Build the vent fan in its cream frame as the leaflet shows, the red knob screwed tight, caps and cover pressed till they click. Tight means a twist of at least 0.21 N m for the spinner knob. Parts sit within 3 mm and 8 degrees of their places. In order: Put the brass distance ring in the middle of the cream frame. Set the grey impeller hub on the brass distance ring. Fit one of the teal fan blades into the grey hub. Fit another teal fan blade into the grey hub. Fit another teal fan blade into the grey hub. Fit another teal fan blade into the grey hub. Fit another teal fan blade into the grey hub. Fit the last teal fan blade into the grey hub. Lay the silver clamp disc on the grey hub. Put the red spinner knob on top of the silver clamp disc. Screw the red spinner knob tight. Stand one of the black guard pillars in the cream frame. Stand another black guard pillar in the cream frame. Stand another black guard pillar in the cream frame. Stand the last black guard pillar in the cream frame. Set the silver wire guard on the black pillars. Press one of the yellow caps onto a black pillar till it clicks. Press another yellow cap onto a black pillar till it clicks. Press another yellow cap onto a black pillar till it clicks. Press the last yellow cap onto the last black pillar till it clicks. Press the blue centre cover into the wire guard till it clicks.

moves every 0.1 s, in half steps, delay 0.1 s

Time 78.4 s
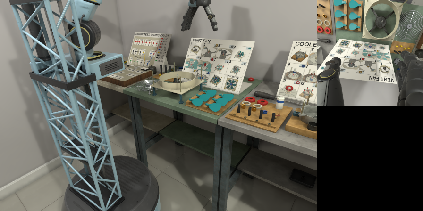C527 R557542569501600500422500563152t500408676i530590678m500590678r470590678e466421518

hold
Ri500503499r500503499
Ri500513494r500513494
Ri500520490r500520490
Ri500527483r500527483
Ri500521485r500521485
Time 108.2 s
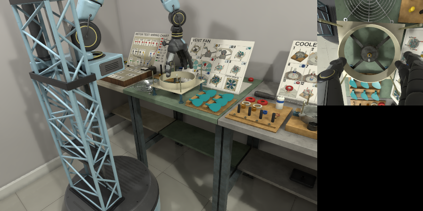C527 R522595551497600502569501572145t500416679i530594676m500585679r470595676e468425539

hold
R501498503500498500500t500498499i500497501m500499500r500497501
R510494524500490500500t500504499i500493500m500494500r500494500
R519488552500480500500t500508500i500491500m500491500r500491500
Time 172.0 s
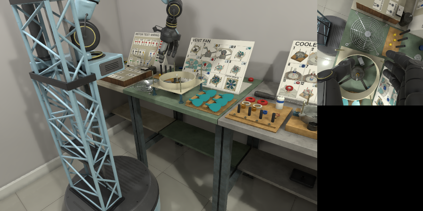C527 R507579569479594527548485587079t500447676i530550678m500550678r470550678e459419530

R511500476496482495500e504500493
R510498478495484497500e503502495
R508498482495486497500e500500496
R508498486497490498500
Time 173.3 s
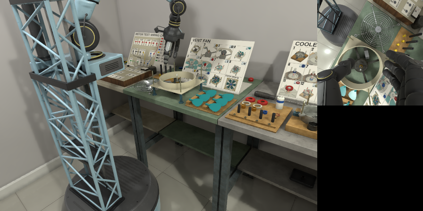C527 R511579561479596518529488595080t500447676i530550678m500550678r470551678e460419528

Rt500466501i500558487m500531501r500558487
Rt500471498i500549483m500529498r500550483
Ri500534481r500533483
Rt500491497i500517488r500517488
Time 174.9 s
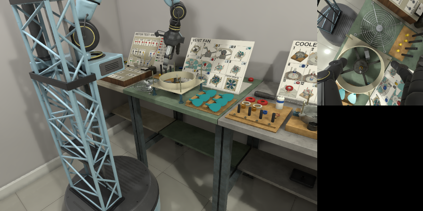C527 R511585561479596518529489595117t500426676i530625657m500567678r470623658e465421529

R500522500t500508500m500489500
R500524500t500508500m500489500
R500524500t500509500m500489500
R500524500t500509500m500489500
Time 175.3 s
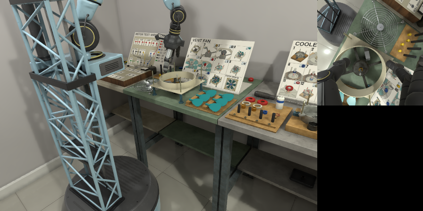C527 R511589561479596518529489595095t500435676i530625657m500553678r470623658e469424530

R498526499t500509500m500489500
R500526500t500509500m500488500
R500526500t500509500m500488500
R500526500t500509500m500488500
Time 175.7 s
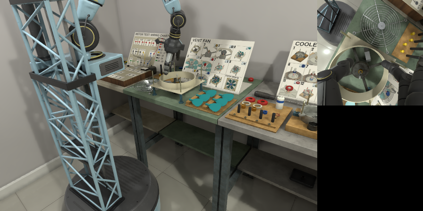C527 R511595561479596518529489595072t500444676i530625657m500540678r470623658e473426531

R500526500t500510500m500489500
R500526500t500511500m500495500
R498526499t500512500m500495500
R500524500t500512500
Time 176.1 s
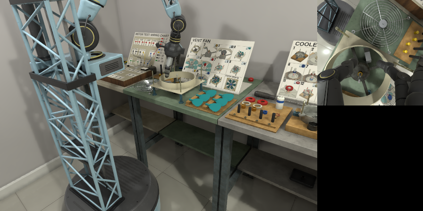C527 R511600561479596518529489595048t500455676i530625657m500527678r470623658e478429532

R500522500t500512499m500498500
R500520500t500502499m500498499
R500516500t500506498i500498501m500489497r500499500
R500512500t500502500i500500499m500500501r500501499
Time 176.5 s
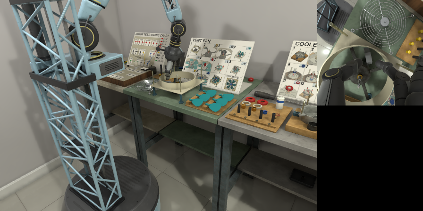C527 R511604561479596518529489595034t500467676i530625657m500525678r470623658e482432532

Rt500504500i500501499m500503501
Rt500503501
Rt500501500m500500499
Rt500507498i500495504m500487496r500500499
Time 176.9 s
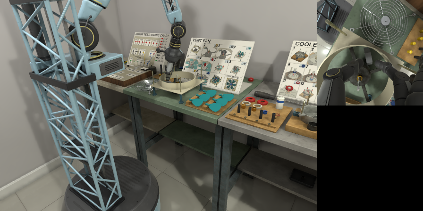C527 R511607561479596518529489595029t500471676i530625657m500524678r470622660e484433532

R500502500t500501500i500499500m500499500r500503497
R499506497503502499500i500501499
R499510497505504498500t500503500i500501500m500499500r500504497
R500514496505506498500t500500501i500502499m500503501r500504496
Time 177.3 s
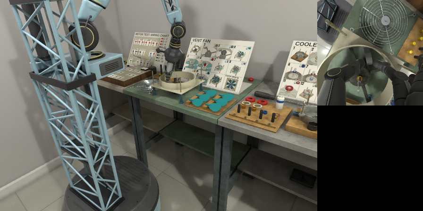C527 R511607561479596519529488595023t500473675i530623658m500520677r470621661e484434531

R499518497504504500500m500501500
R500518500t500501500m500503501
R501518503t500501500
R500516504
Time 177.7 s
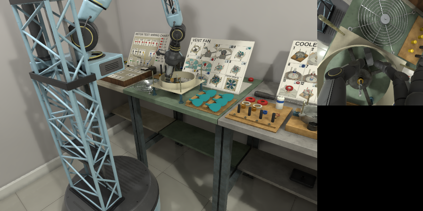C527 R511610560480595522532485594024t500474676i530625657m500521677r470624657e488436528

R498514503500498500500t500501500
R500512500m500501500
R500512500498498499500
R500512500
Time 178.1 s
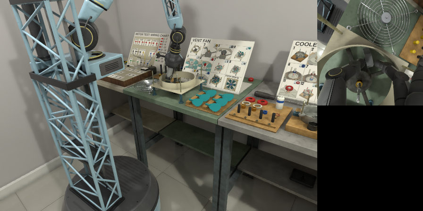C527 R511613561480595522531485594024t500475676i530625657m500522678r470624657e491438528

R499510502496498500500
R500508500496496500500
R499506502496496500500
hold
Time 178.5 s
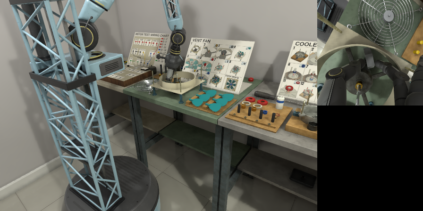C527 R511616561479596519529487595024t500475676i530625657m500523678r470624657e492440531

hold
hold
R500502500t500503500m500497500
Rt500504500m500495500
R500502500t500504500
